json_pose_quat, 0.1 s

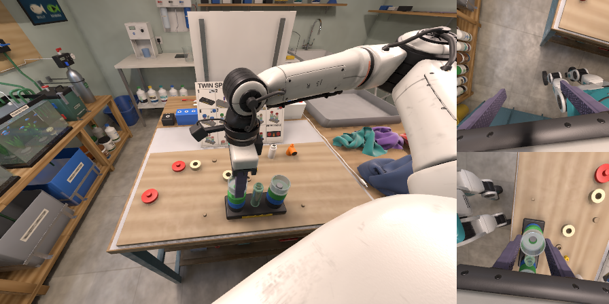R 349 -182 1011, 0 0 -100, 92 -39 0, 54. L 231 335 1129, 0 0 -100, 0 -100 0, 128. Base. Head -29 44. Camera 142 -39 1375, 63 -34 -70, -48 -88 0
{"right": {"position": [0.349, -0.182, 1.011], "rotation": [0.000, 0.835, 0.550, -0.001], "gripper": 0.054}, "left": {"position": [0.231, 0.335, 1.129], "rotation": [0.000, -1.000, 0.000, 0.000], "gripper": 0.128}, "base": [0.000, 0.000, 0.000], "head": [-0.501, 0.769]}

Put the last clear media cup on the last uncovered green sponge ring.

{"right": {"position": [0.349, -0.182, 1.008], "gripper": 0.044}}
